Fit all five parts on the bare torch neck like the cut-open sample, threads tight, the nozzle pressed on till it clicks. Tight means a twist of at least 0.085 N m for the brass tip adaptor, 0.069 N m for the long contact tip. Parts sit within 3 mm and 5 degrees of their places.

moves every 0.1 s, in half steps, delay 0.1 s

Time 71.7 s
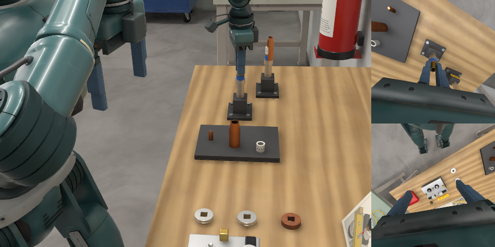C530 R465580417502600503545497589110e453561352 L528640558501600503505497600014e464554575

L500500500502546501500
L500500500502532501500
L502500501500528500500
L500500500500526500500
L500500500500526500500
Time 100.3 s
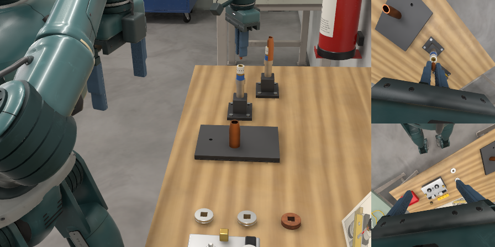C530 R465580417502600503545497589110e453561352 L528628557499600503463497593011e461550574

L500506500
L500504500
hold
hold
hold
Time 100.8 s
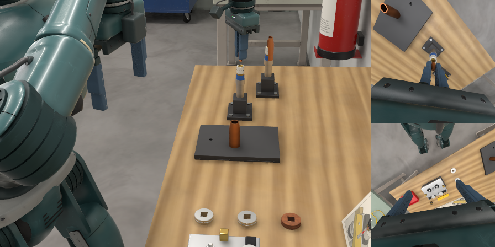C530 R465580417502600503545497589110e453561352 L528629557499600503463497593011e461550575

L500502500
L500504500
L500504500
L500506500
L500506500
L500504500
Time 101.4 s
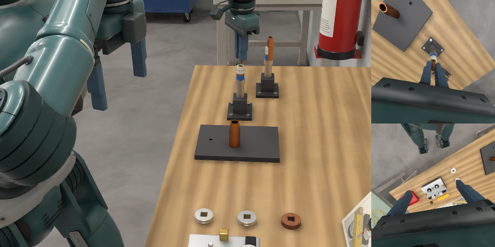C530 R465580417502600503545497589110e453561352 L528630557499600503462497593011e462551575

L498502499
L498502499
L500502500
L502502501
L502502501
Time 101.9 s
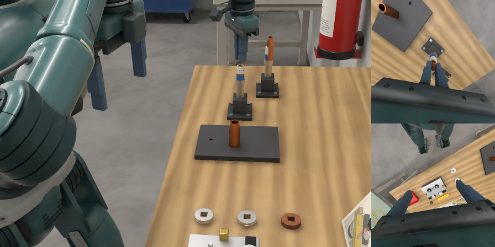C530 R465580417502600503545497589110e453561352 L528631557499600503462497593011e462551575

L500502500
L500502500
L500504500
L500504500
hold
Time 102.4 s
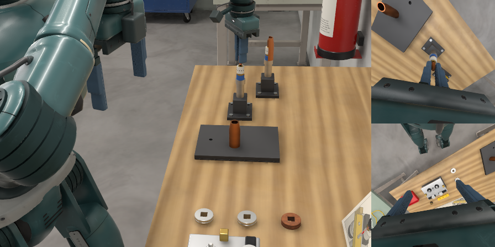C530 R465580417502600503545497589110e453561352 L528632557499600503462497593011e462551575

L500502500
L500504500
hold
L500502500
hold
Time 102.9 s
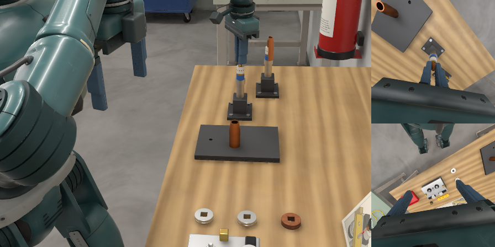C530 R465580417502600503545497589110e453561352 L528632557499600503462497593011e462551575

L498502499
L498504499
hold
L500500500
hold
hold
hold
hold
hold
L499500497500500500504
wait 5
L501500498500506500500
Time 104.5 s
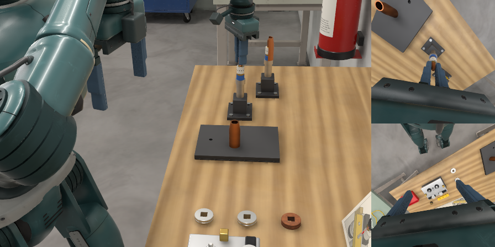C530 R465580417502600503545497589110e453561352 L528633557499600503462497593011e463551575

L501500498500520500500
L501500498500528500500
L500500500500530500500
L498500499500530500500
L498500499500530500500
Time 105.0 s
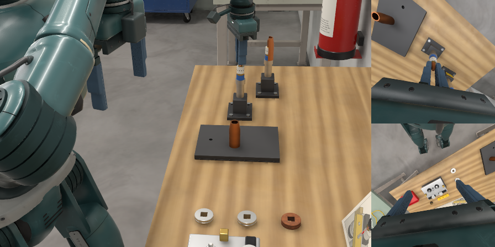C530 R465580417502600503545497589110e453561352 L528633558500600503482497598011e462552575

L498500499500532500500
L498500499500532500500
L499500497500530500500
L499500497500530500500
L498500499500530500500
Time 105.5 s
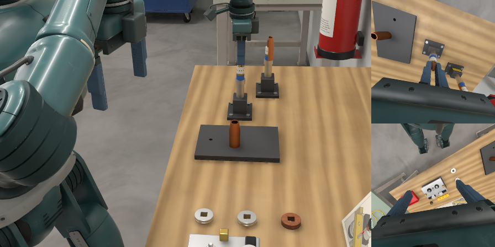C530 R465580417502600503545497589110e453561352 L529633558501600503512497599011e462553576

L498500499500530500500
L498500499500530500500
L499500497500530500500
L499500497500532500500
L499500497500532500500
